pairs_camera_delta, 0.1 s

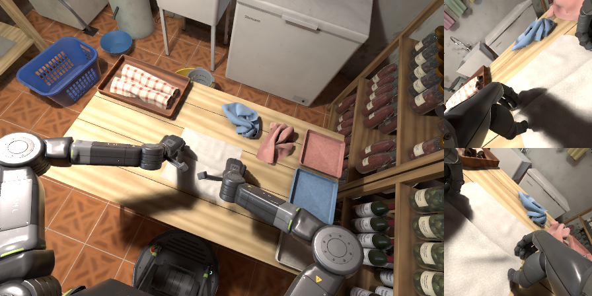R 25 106 868, -10 41 91, 26 -87 42, 38, tips 15 20 124, 21 73 125, 4 73 125, -13 74 122, -27 76 110. L -184 24 881, -11 39 91, -40 82 -40, 38, tips 15 -21 125, 21 -73 126, 4 -74 126, -12 -74 122, -28 -75 110. Base. Camera 858, 9 -38 -92

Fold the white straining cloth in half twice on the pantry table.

R: position x=+0 y=+1 z=+3 grip=-1 thumb thumb_x=+0 thumb_y=+0 thumb_z=+1 index index_x=+0 index_y=+0 index_z=+1 middle middle_x=+0 middle_y=+0 middle_z=+0 ring ring_x=+0 ring_y=+0 ring_z=+0 little little_x=+0 little_y=+0 little_z=+0 | L: position x=-1 y=+2 z=+4 rotation rx=-0.4 ry=-0.3 rz=+0.1 grip=+1 thumb thumb_x=+0 thumb_y=+0 thumb_z=+0 index index_x=+0 index_y=+0 index_z=+0 middle middle_x=+0 middle_y=+0 middle_z=+0 ring ring_x=+0 ring_y=+0 ring_z=+0 little little_x=+0 little_y=+0 little_z=+0 | base forward=+0 left=+0 turn_left=+0.0
